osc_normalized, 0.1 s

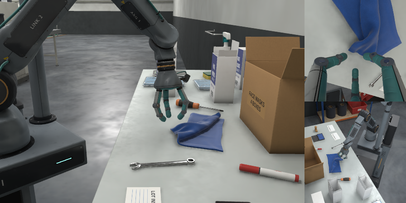R 265 462 61, 20 -4 -98, 81 -55 19, 46, tips 0 -31 146, 27 16 147, -27 16 147. Camera 850 -160 380, -70 65 -30, 68 74 0

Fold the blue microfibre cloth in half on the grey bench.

[0.013, -0.006, 0.000, 0.021, 0.039, -0.100, 0.35, 0.000, 0.000, 0.000, 0.000, 0.000, 0.000, 0.000, 0.000, 0.000]
